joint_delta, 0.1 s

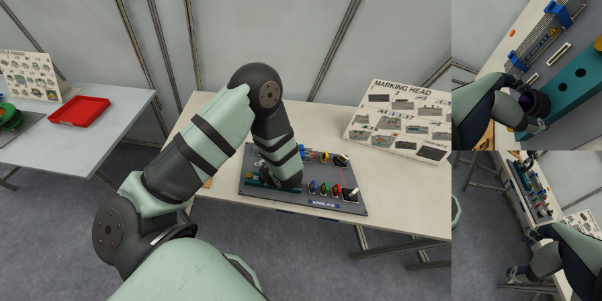R joints 149 36 -66 97 -69 -42 -80, 322 -485 183, 0 0 -100, 57 82 0, 51, tips 12 8 104, 20 71 105, 5 71 105, -8 34 56. L joints 123 -5 33 116 55 12 56, 467 138 67, 0 -1 -100, -81 -59 0, 60, tips 13 -3 104, 20 -76 105, 5 -76 105, -8 -33 55. Torso joints 777. Base. Head 40 52. Camera 111 46 654, 47 40 -78, 64 -76 0

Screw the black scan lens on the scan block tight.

R499500501501500501499501t500499500i500500500m500500500r500500500 L453457534371606295685499t500500500i500500500m500500500r500500499 B500500500
